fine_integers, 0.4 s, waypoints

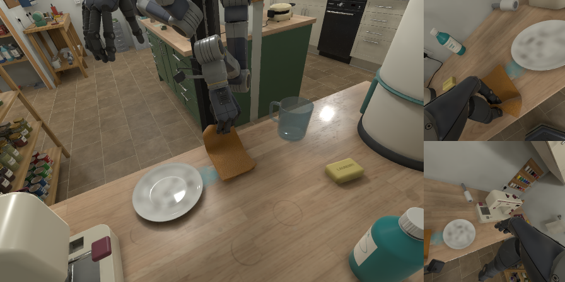R 518 62 366, 0 0 -100, 100 0 0, 96, tips 15 -12 123, 21 106 124, 4 106 125, -13 107 122, -28 104 102. L 423 236 81, -17 -14 -98, -74 -64 22, 5, tips 14 -28 126, 23 -47 124, 7 -48 124, -10 -42 56, -22 -42 51. Camera 917 421 487, -70 -31 -65, -33 94 -10
51752,6222,36566,22214,22204,-37,9600,1492,-1202,12307,2112,10563,12425,394,10632,12533,-1256,10667,12163,-2815,10435,10223,42324,23553,8065,26741,-12193,-1399,458,1399,-2798,12633,2291,-4680,12449,657,-4832,12436,-1042,-4243,5604,-2192,-4155,5114

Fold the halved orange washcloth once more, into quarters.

51780,6222,36546,22216,22210,-24,9600,1492,-1200,12307,2113,10562,12425,393,10631,12533,-1256,10666,12164,-2815,10434,10224,43237,24336,8283,25467,-11610,-2197,0,1666,-5512,11795,2134,-3971,12160,536,-4064,12050,-976,-4200,5627,-2152,-4152,5115
